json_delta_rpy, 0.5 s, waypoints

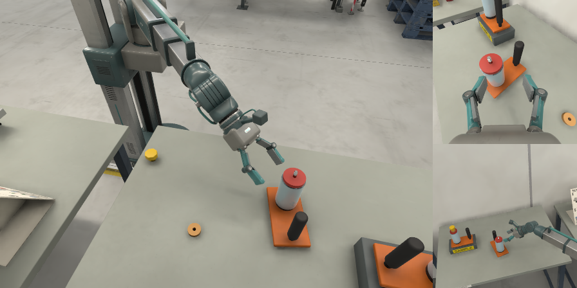R 639 -650 141, 71 -40 -58, -49 -87 0, 70. Camera 603 -1052 644, -16 66 -73, 97 22 0

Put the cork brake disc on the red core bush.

{"arm": {"position": {"x": -171.2, "y": -113.4, "z": -81.3}, "rotation": {"roll": -0.3, "pitch": -1.2, "yaw": -13.7}, "grip": 0.61}}
